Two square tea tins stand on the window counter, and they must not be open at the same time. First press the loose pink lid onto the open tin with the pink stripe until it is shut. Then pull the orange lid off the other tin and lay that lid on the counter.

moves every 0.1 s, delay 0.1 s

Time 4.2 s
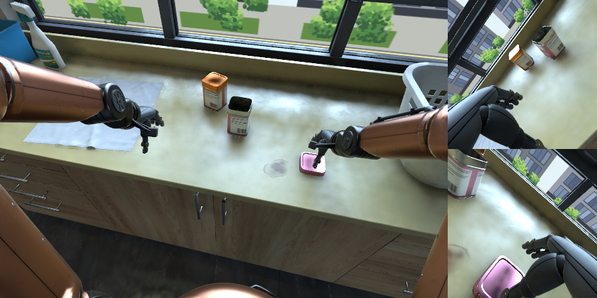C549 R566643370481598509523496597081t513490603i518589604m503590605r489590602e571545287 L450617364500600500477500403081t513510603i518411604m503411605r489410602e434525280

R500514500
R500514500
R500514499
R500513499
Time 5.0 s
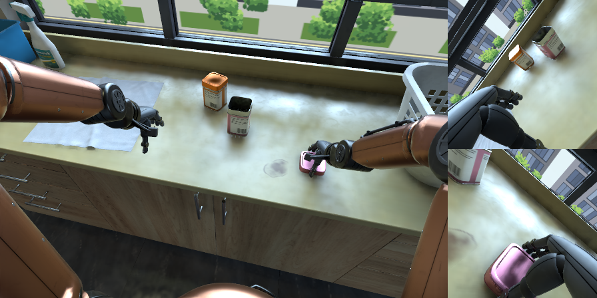C549 R566653370481598509523496597081t513489603i518589604m503590605r489590602e571551292 L450617364500600500477500403081t513510603i518411604m503411605r489410602e434525280

hold
R500501501t500505501i500495501m500495500r500495500
R500502502
Rt500504501i500494501m500495500r500495500
Ri500499500m500495500r500495500
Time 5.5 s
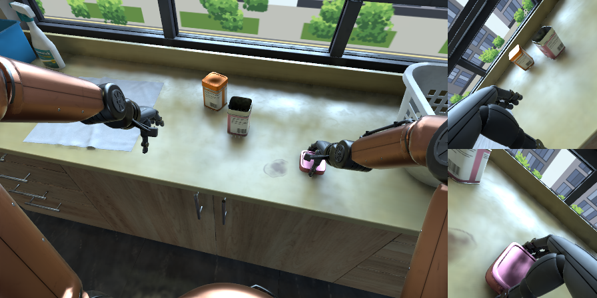C549 R566653370481598509523496597081t513492604i518585605m503585605r490585602e571551292 L450617364500600500477500403081t513510603i518411604m503411605r489410602e434525280

Rm500495500r500495500
Rt500505501i500498500m500500501r500495500
Rt500521503i500489502m500497500r500498500
Rt500537501i499481502m500492500r500496501
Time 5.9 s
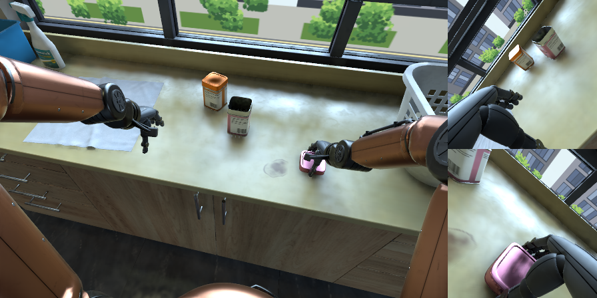C549 R566653370481598509523496597079t513492604i518584605m503584606r489583602e571551292 L450617364500600500477500403081t513510603i518411604m503411605r489410602e434525280

Rt501547497i499475501m500487499r500494501
Ri499474501m500487500r501493501
Rm501486500
Ri500473501
R500499500
R500496500
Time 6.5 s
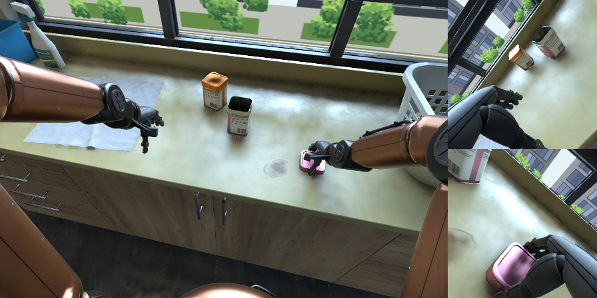C549 R566653370481598509523496597076t514495605i518584605m503584605r490584602e571551292 L450617364500600500477500403081t513510603i518411604m503411605r489410602e434525280

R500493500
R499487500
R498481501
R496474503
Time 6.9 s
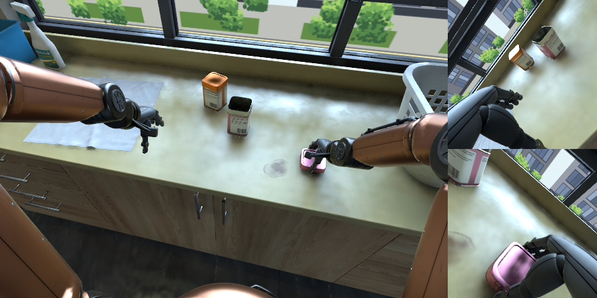C549 R566649370481598509523496597076t514496605i518584605m504584605r490584602e571548290 L450617364500600500477500403081t513510603i518411604m503411605r489410602e434525280

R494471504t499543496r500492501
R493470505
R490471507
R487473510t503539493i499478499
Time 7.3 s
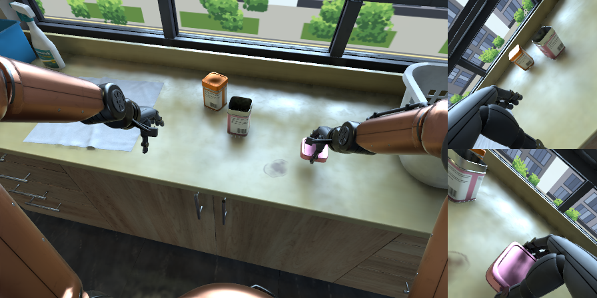C549 R563637373481598509523496597040t512519605i517567607m504575605r490579603e567542286 L450617364500600500477500403081t513510603i518411604m503411605r489410602e434525280

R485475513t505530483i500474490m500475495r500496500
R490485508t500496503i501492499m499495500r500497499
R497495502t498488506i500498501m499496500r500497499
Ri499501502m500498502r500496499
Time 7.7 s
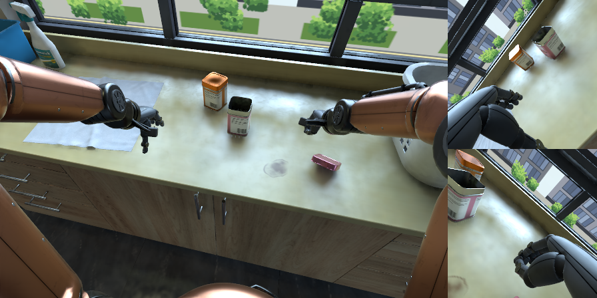C549 R559628376481598509523496597000t514542599i518550604m504559604r490574602e563540286 L450617364500600500477500403081t513510603i518411604m503411605r489410602e434525280

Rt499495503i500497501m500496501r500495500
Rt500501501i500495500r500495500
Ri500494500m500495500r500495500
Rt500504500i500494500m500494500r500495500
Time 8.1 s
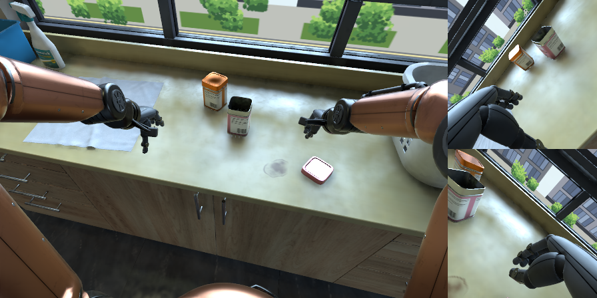C549 R559628376481598509523496597007t513533605i518548606m503557606r490568602e563540286 L450617364500600500477500403081t513510603i518411604m503411605r489410602e434525280

Rt500502500i500495499
Rt500493502i501509502m500503501r500494499
Rt500479502i502525502m500514502r500482491
Rt500463501i502537501m501527502r501472474
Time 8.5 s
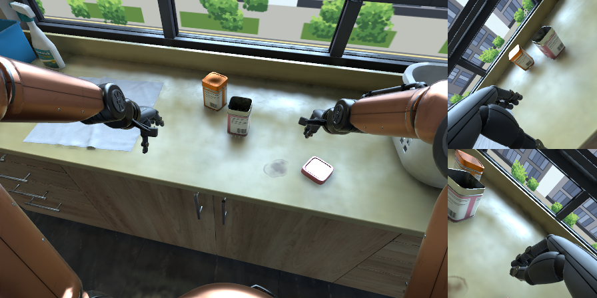C549 R559628376481598509523496597007t513532606i518548607m503554606r490562601e563540286 L450617364500600500477500403081t513510603i518411604m503411605r489410602e434525280

Rt501468499i501535497m502529500r502474460
Rt500472496r502486466
Ri500511497m501514498r501496478
Rm500507498r500500492
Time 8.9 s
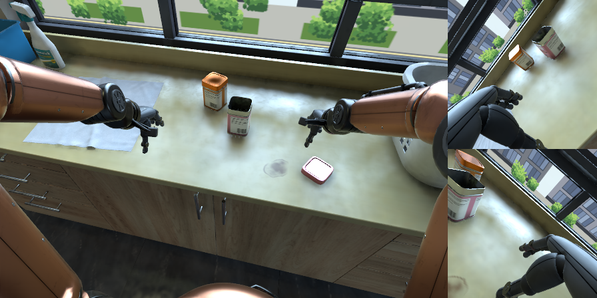C549 R559628376481598509523496597076t513496605i520584606m505584607r492534562e563540286 L450617364500600500477500403081t513510603i518411604m503411605r489410602e434525280

Rr500500496
hold
R501501499500501500500
R502502497500503500500
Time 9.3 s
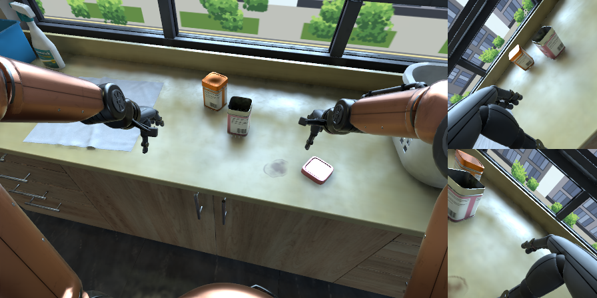C549 R559628376481598509523496597081t512490603i520589604m505589605r492534556e562540286 L450617364500600500477500403081t513510603i518411604m503411605r489410602e434525280

R503505494500506500500
R505509492499508500500
R506511491499510500500
R508511489500512500500
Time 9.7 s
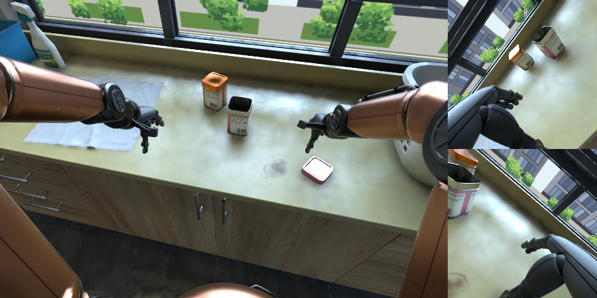C549 R560632374482598510532497595081t512490603i520589604m505589605r492534556e556539286 L450617364500600500477500403081t513510603i518411604m503411605r489410602e434525280

R508511489500512501500
R508511489500512501500
R508511489500512500500
R508511489499512500500
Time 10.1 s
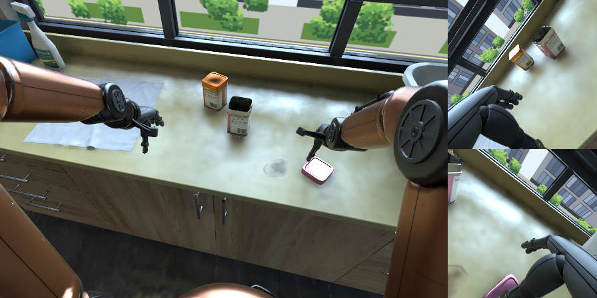C549 R564637369483598513549497587081t512490603i520589604m505589605r492534556e548538288 L450617364500600500477500403081t513510603i518411604m503411605r489410602e434525280

R508511489499512500500
R508512490499512500500
R507511490500511500500
R507509491500510500500
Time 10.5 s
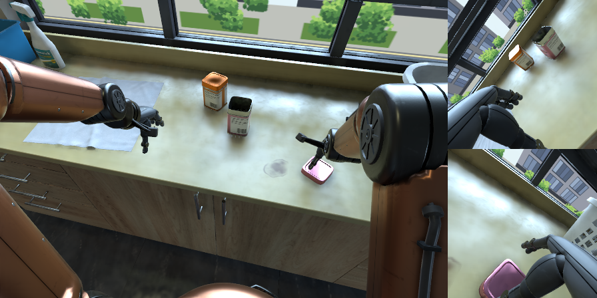C549 R567642365485598515564498577081t512490603i520589604m505589605r492534556e540540290 L450617364500600500477500403081t513510603i518411604m503411605r489410602e434525280

R505507493500508500500
R503505496500505500500
R501502498
R501500499
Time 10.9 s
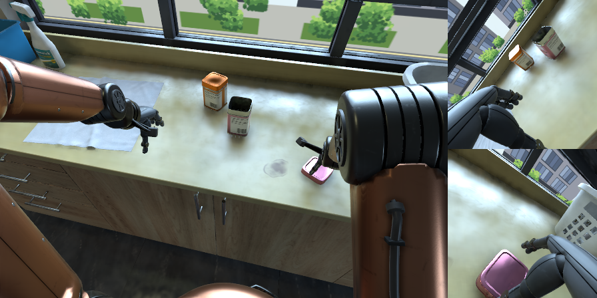C549 R569645362486598517572498570081t512490603i520589604m505589605r492534556e537542292 L450617364500600500477500403081t513510603i518411604m503411605r489410602e434525280

hold
hold
R500503500
R500506499
R499508499
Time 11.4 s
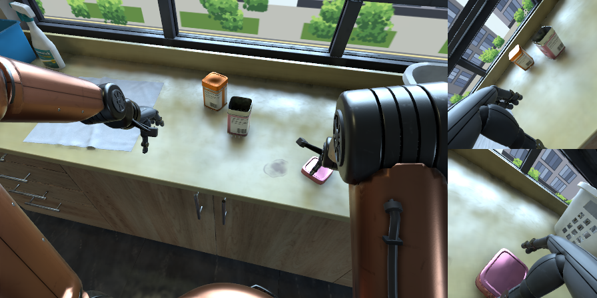C549 R570646362486598516572498570081t512490603i520589604m505589605r492534556e537543292 L450617364500600500477500403081t513510603i518411604m503411605r489410602e434525280

R499510499
R499512500
R500512500500501500500
R500509500
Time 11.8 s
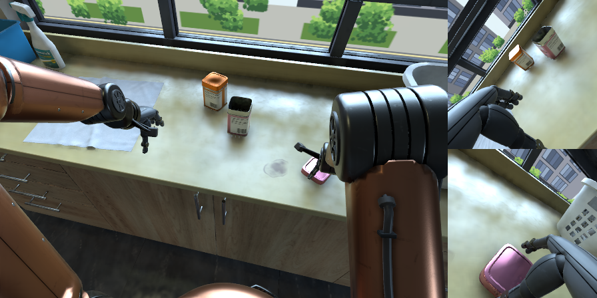C549 R569650362486598516572498570081t512490603i520589604m505589605r492534556e537546295 L450617364500600500477500403081t513510603i518411604m503411605r489410602e434525280

R499506500500500500500
R500503500
hold
hold
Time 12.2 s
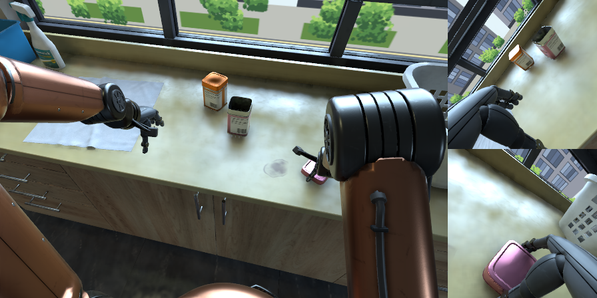C549 R569653362487598516572498569081t512490603i520589604m505589605r492534556e537547296 L450617364500600500477500403081t513510603i518411604m503411605r489410602e434525280

hold
Rt500510501i500495501m500495500
hold
Ri500494501m500495500
Rt500504501i500498501m500499500
Rt500506502i500495502m500496501r500500499
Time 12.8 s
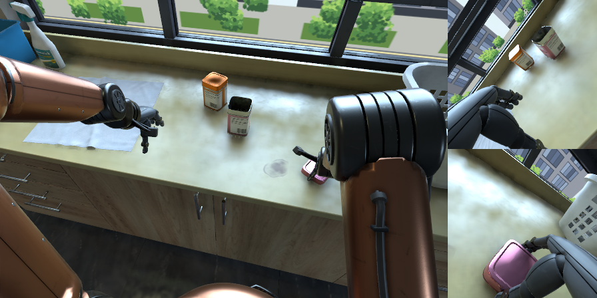C549 R569653362486598516572498570079t513496604i520587605m505587605r492534556e537547296 L450617364500600500477500403081t513510603i518411604m503411605r489410602e434525280

Rt500511502i500492502m500494501r500500497
Rt500514502i499491502m500493501
hold
Rt500515501r500500498
Rr500500498
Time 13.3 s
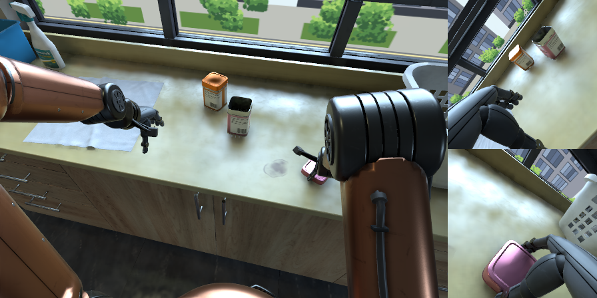C549 R569653362486598516572498570078t512496604i520586605m505586606r492534552e537547296 L450617364500600500477500403081t513510603i518411604m503411605r489410602e434525280

hold
Rr500500498
hold
R500499499t501514502r500500498
R500498499
R500496500r500501498
R500494500
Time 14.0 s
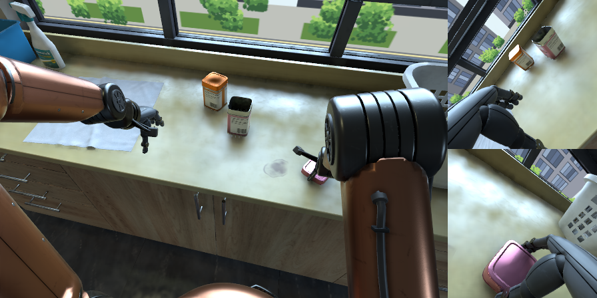C549 R569652362487598516572498569078t512496604i520586605m505586606r492534549e537546296 L450617364500600500477500403081t513510603i518411604m503411605r489410602e434525280

R500492500
R500492500
R500493500r500501499
R500494500
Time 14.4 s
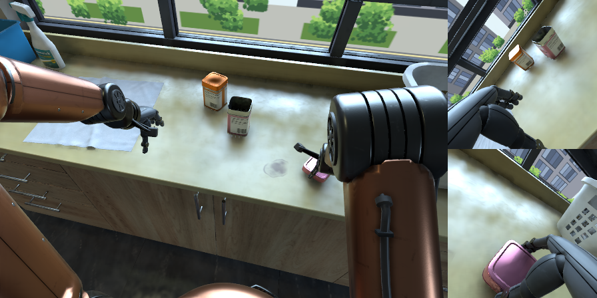C549 R569649362486598516572498570078t512496604i520586605m505586606r492535548e537544294 L450617364500600500477500403081t513510603i518411604m503411605r489410602e434525280

R500495500
hold
hold
hold
R499498500
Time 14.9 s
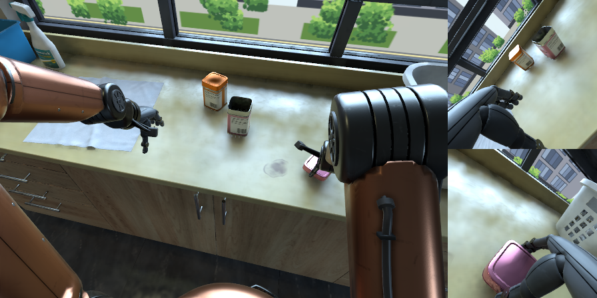C549 R569648362486598516572498569078t512496604i520586605m505586606r492536547e536544293 L450617364500600500477500403081t513510603i518411604m503411605r489410602e434525280

R498495501500499500500
R497490503500498500500
R496486504500498500500
R494482506500497500500
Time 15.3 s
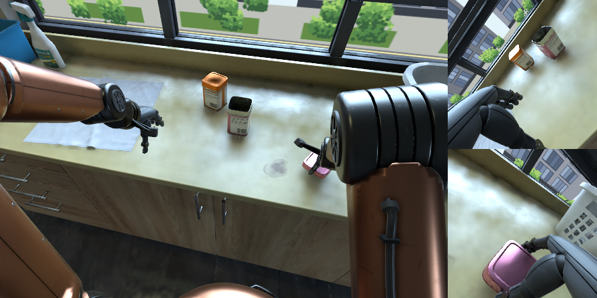C549 R568644363486598516570498571078t512496604i520586605m505586606r492536547e536542291 L450617364500600500477500403081t513510603i518411604m503411605r489410602e434525280

R491479509500496500500
R488478512500496500500
R487477513500495500500
R485478513500494500500
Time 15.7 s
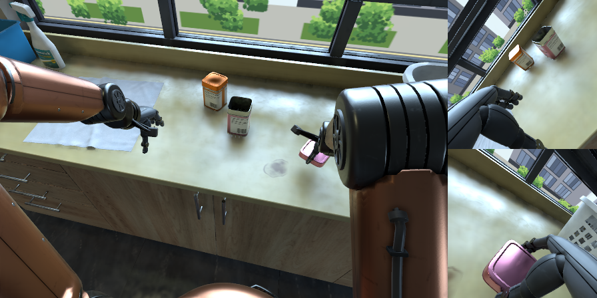C549 R563634368485598515565498576078t512496604i520586605m505586606r492536547e535538288 L450617364500600500477500403081t513510603i518411604m503411605r489410602e434525280

R485479514500494500500
R483480516500494500500
R481481517500493500500
R480482518500493500500
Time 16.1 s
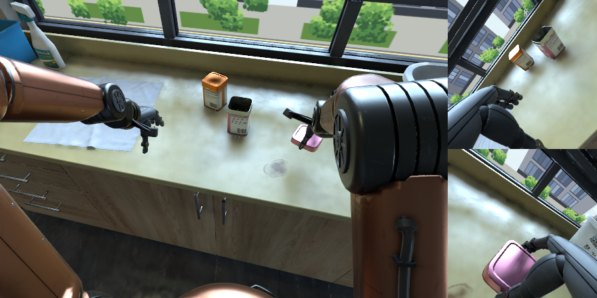C549 R555626375484598513558499582078t512496604i520586605m505586606r492536547e534537286 L450617364500600500477500403081t513510603i518411604m503411605r489410602e434525280

R480483518500493500500
R479486519500493500500
R479489519501493500500
R478492519501493500500
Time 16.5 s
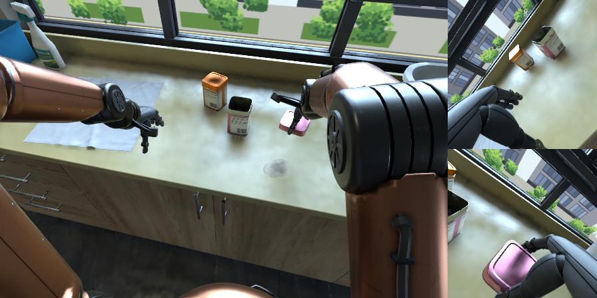C549 R546620383483598512549498587078t512496604i520586605m505586606r492536547e533539288 L450617364500600500477500403081t513510603i518411604m503411605r489410602e434525280

R478493519500493500500
R478496519500493501500
R478497519500493501500
R477497519500494500500
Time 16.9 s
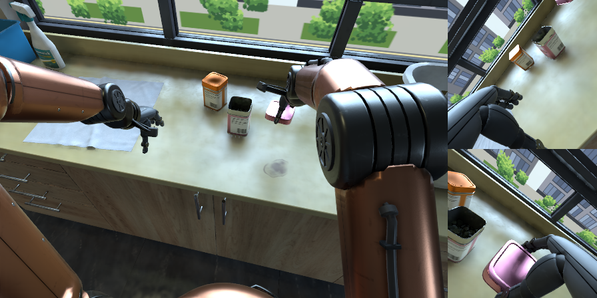C549 R536618392481598509539499592078t512496604i520586605m505586606r492536547e533544293 L450617364500600500477500403081t513510603i518411604m503411605r489410602e434525280

R477497519501494500500
R478498518501494500500
R480499516500494500500
R483499513500495500500
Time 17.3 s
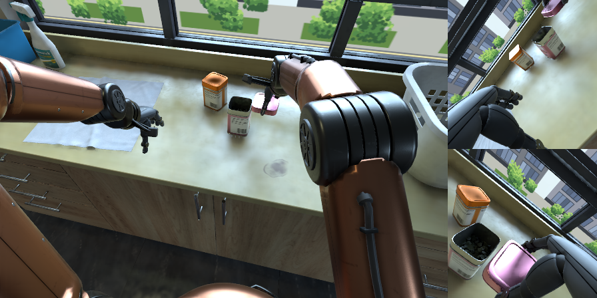C549 R527617400481598508530498595078t512496604i520586605m505586606r492536547e531550298 L450617364500600500477500403081t513510603i518411604m503411605r489410602e434525280

R487499510500496500500
R492499507
R495499504501499501500
R497499502
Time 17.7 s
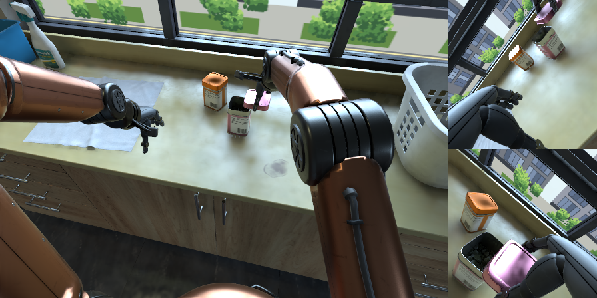C549 R523617403480598507527498596078t512496604i520586605m505586606r492536547e530554301 L450617364500600500477500403081t513510603i518411604m503411605r489410602e434525280

R499499500
hold
hold
R497499501
R494500503
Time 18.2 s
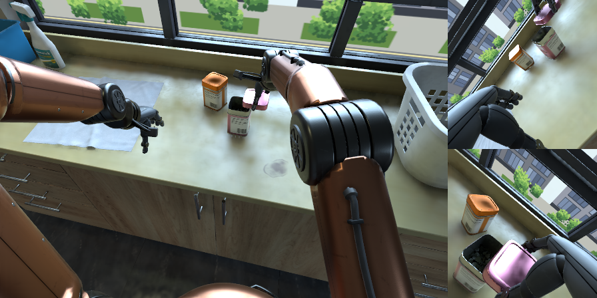C549 R522616404480598508527498596078t512496604i520586605m505586606r492536547e530554301 L450617364500600500477500403081t513510603i518411604m503411605r489410602e434525280

R489501506
R486502508499499499500
R486502508
R487503508500500500500
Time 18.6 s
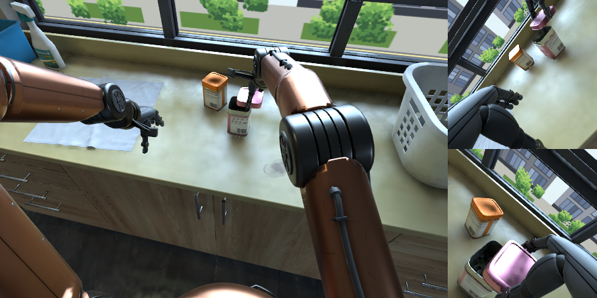C549 R517617407480598507526499597078t512496604i520586605m505586606r492536547e527560303 L450617364500600500477500403081t513510603i518411604m503411605r489410602e434525280

R489504507
R490506505
R492508504
R494509503
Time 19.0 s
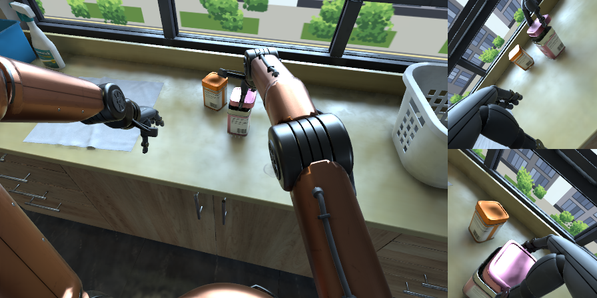C549 R512620409480598507526499597078t512496604i520586605m505586606r492536547e525566306 L450617364500600500477500403081t513510603i518411604m503411605r489410602e434525280

R497509502
R498507501
hold
hold
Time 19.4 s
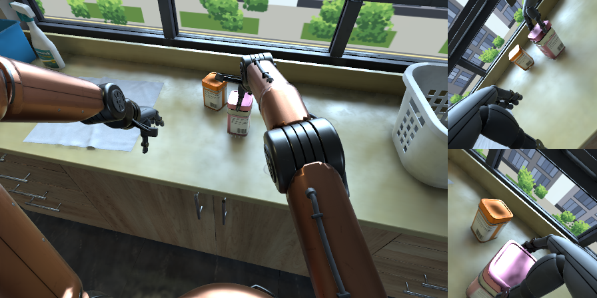C549 R511623410480598507526498597078t512496604i520586605m505586606r492536547e524568307 L450617364500600500477500403081t513510603i518411604m503411605r489410602e434525280

hold
R500500499
R500501500
R500502500
R500503500
R500503500
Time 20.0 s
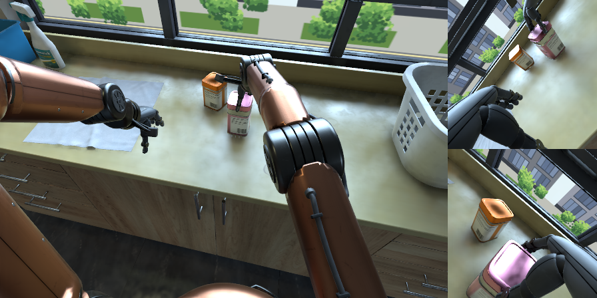C549 R511624410480598507526498597078t512496604i520586605m505586606r492536547e524568307 L450617364500600500477500403081t513510603i518411604m503411605r489410602e434525280

R500502500
R500502499t500513501i500492502r500501499
R500502499
R500502500
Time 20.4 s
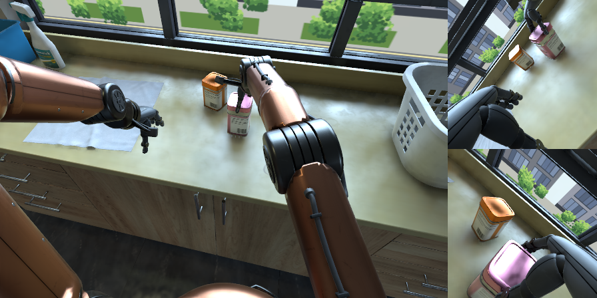C549 R511625410480598507526499597078t512496604i520586605m505586606r492536547e524568307 L450617364500600500477500403081t513510603i518411604m503411605r489410602e434525280

R500503500
hold
R500501500
hold
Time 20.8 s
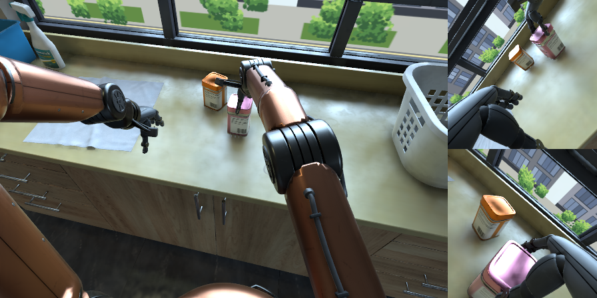C549 R511626410480598507526499597078t512496604i520586605m505586606r492536546e524569307 L450617364500600500477500403081t513510603i518411604m503411605r489410602e434525280

hold
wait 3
R500499499
hold
hold
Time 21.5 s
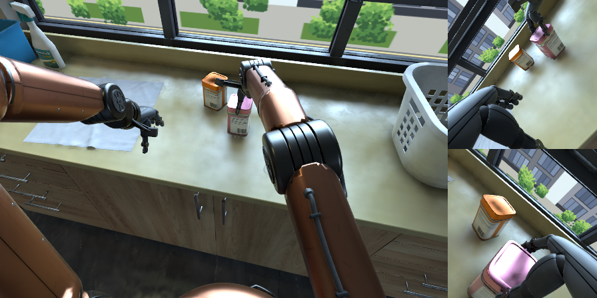C549 R511626410480598507526498597078t512496604i520586605m505586606r492536546e524569307 L450617364500600500477500403081t513510603i518411604m503411605r489410602e434525280

R501499500
hold
Rt501516502i499490502m500492500r500500501
Rt502525501i499485502m500488500
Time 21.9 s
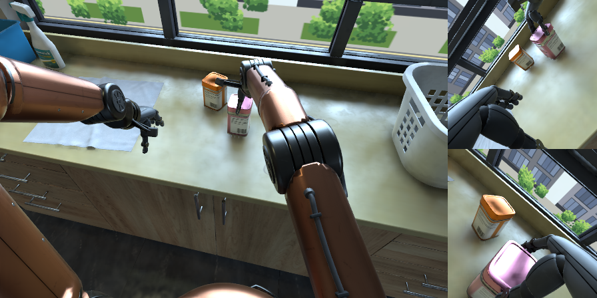C549 R511626410480598507526499597078t512496604i520586605m505586606r492536546e524569307 L450617364500600500477500403081t513510603i518411604m503411605r489410602e434525280

Rt502529500i499484502m500486500
R500500500
R500501500
Rt501529500
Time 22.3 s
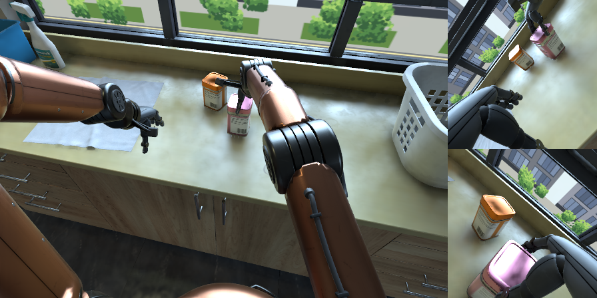C549 R511626410480598507526498597076t513496604i520585605m505585605r492536547e524569307 L450617364500600500477500403081t513510603i518411604m503411605r489410602e434525280

R500501500
R500502499
R500502499
R499501500
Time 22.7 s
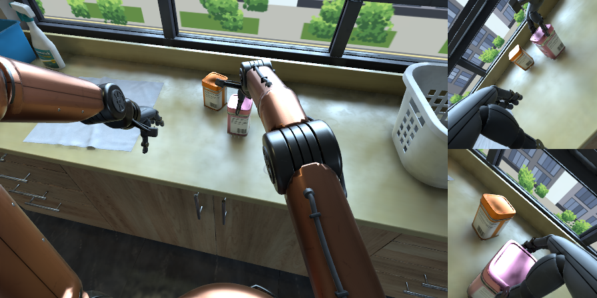C549 R511627410480598507526499597076t513496604i520585605m505585605r492536547e524569307 L450617364500600500477500403081t513510603i518411604m503411605r489410602e434525280

R500502500
R501502500
R500502500
hold
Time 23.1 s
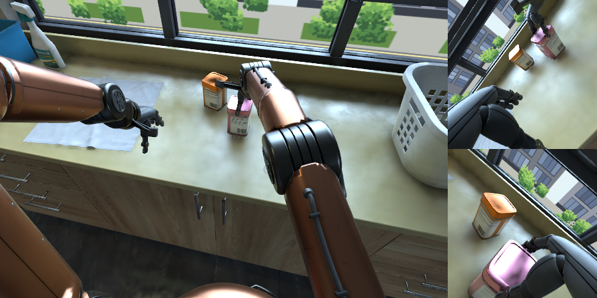C549 R511628410480598507526498597076t513496604i520585605m505585605r492536547e524570307 L450617364500600500477500403081t513510603i518411604m503411605r489410602e434525280

R500502500
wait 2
R500503499t501536498i499481503m500483500
Rt501537498i499480503m500482500r500500499
Rt501538498
R500504500t501537497i499479502
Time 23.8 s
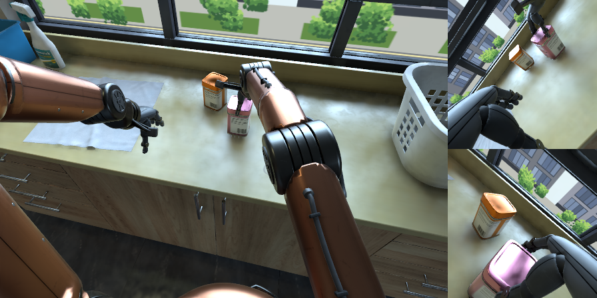C549 R511628410480598507526498597076t513497604i520585605m505585605r492536547e524569307 L450617364500600500477500403081t513510603i518411604m503411605r489410602e434525280

hold
R500505499
R500506499
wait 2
R500504500t501533499i498482503m499483500
R500502499t501530500i498483503m499485500
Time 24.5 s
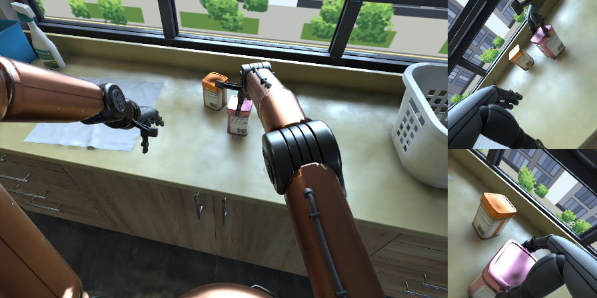C549 R511628410480598507526498597076t513497604i521585605m506585605r492536546e524570307 L450617364500600500477500403081t513510603i518411604m503411605r489410602e434525280

R500500499t501528500i498484503m499486500
R500498500t501526500m500487500
R500497500t501525500i499485502m500488500
R500496500t501524501
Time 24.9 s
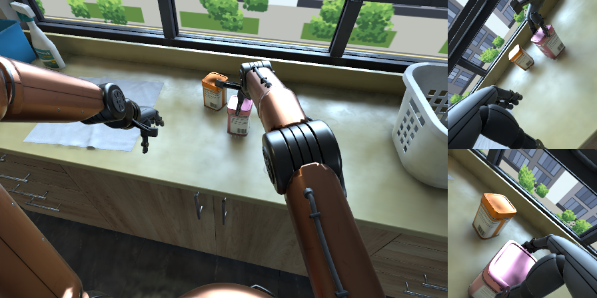C549 R511628410480598507526499597077t513496604i520586605m505585606r492536546e524569307 L450617364500600500477500403081t513510603i518411604m503411605r489410602e434525280

R500495500i500486502
Rt500523501m500489500
R500498499
hold
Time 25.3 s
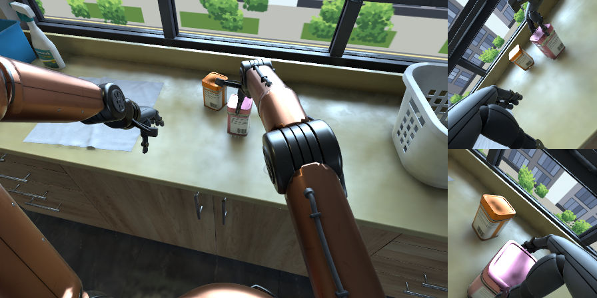C549 R511626410480598507526499597077t512496604i520585605m505585605r492536546e524569307 L450617364500600500477500403081t513510603i518411604m503411605r489410602e434525280

R500499500i499488502
Rt501523501
Rm500490500
Rt501522501
R500498500t501520501i499489502m500491500
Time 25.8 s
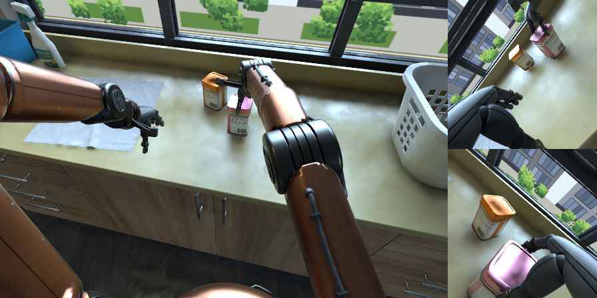C549 R511626410480598507526499597077t512496604i520585605m505585605r492536546e524569307 L450617364500600500477500403081t513510603i518411604m503411605r489410602e434525280

R500496500i499490502m500492500
R500494499t501519501
R500493499t501518501
R500493500t501517501
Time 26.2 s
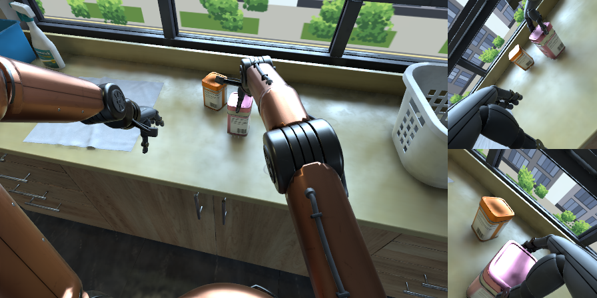C549 R511624410480598507526498597077t512496604i520586605m505586605r492536546e524568307 L450617364500600500477500403081t513510603i518411604m503411605r489410602e434525280

R500493500
R500494499
R500495500
R500497500
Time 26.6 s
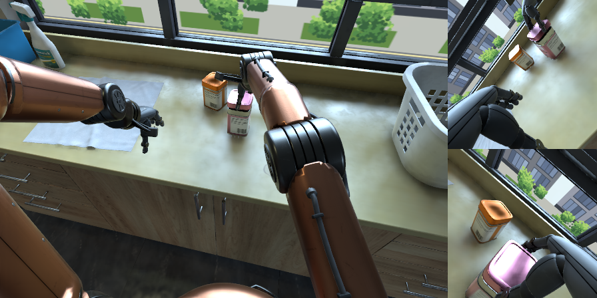C549 R511622410480598507526498597077t513496604i520586605m505586605r492536546e524568307 L450617364500600500477500403081t513510603i518411604m503411605r489410602e434525280

hold
hold
R500501499500501500500t501516501i499490502
R500502499500502501500
R500503500
